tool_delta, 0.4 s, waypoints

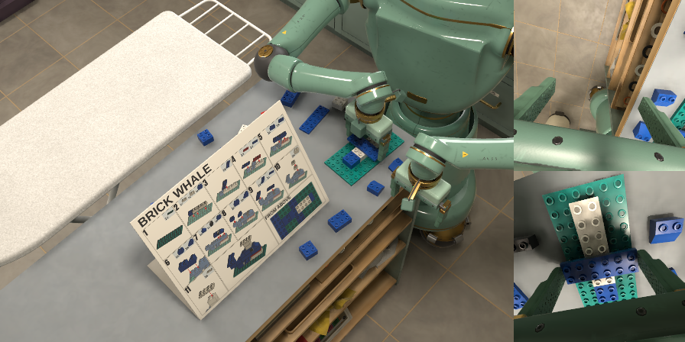R 166 1299 924, 0 100 0, 66 0 -75, 95. L 258 1265 720, 1 100 0, -72 0 70, 110. Base. Camera 2179, -7 83 55, 100 8 0

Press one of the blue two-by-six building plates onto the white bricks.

R500500501500500500515 L500500499 B500500500
